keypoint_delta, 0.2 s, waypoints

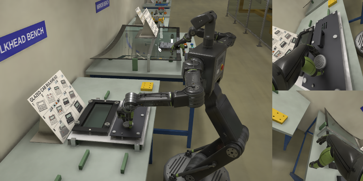R 343 648 2055, 0 100 0, -93 0 37, 81, tips 15 -1 125, 24 94 126, 7 95 125, -10 40 66, -21 40 59. L -56 763 1177, 0 100 0, 38 0 -93, 52, tips 14 -11 124, 23 -78 125, 6 -78 125, -10 -43 56, -22 -41 51. Base. Camera 846, -1 43 90, 100 1 0

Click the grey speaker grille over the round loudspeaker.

R500500500495500502504500498t500499500m500500500r500500500l500500500 L500501501495500513506500486t501484498i499508499m500507499r500500500l500500500 B500500500
